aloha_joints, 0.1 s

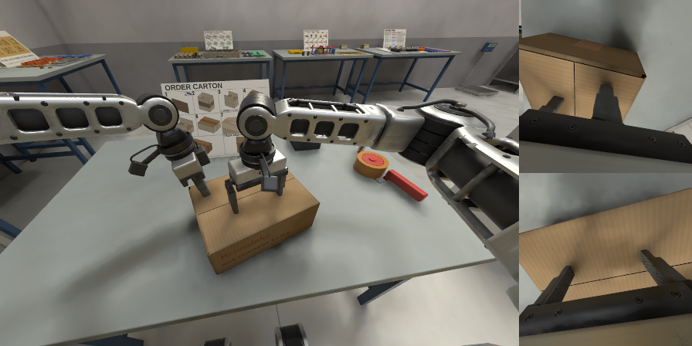R joints 86 24 -85 105 88 -94 62, 393 -46 122, -1 0 -100, -32 95 0, 110. L joints 103 34 -107 99 108 -70 -12, 436 84 123, -6 -21 -98, 95 28 -12, 0. Torso joints 332. Base. Head -8 42. Camera 121 -12 452, 74 -10 -67, -14 -99 0
[1.800, 0.586, -1.868, 1.730, 1.893, -1.219, -0.212, 0.00, 1.508, 0.422, -1.485, 1.835, 1.538, -1.648, 1.079, 1.00, 0.332, 0.000, 0.000, 0.000, -0.140, 0.733]

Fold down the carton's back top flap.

[1.797, 0.589, -1.873, 1.769, 1.895, -1.215, -0.161, 0.27, 1.504, 0.422, -1.489, 1.834, 1.526, -1.640, 1.082, 1.00, 0.331, 0.000, 0.000, 0.000, -0.140, 0.733]
